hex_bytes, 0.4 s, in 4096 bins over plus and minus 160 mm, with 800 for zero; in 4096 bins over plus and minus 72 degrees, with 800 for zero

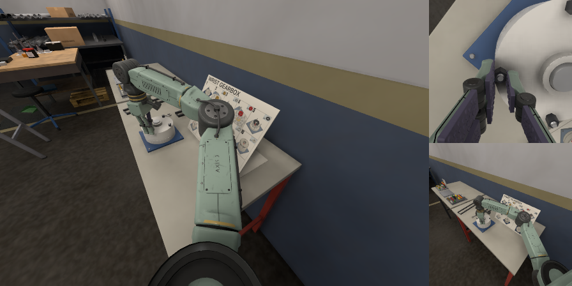R -294 395 531, 0 100 1, 21 0 98, 12. Base. Head -8 42. Camera 490, 0 67 74, 100 0 0

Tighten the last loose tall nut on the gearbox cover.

8137C58027FD800D53FEF800800800800800
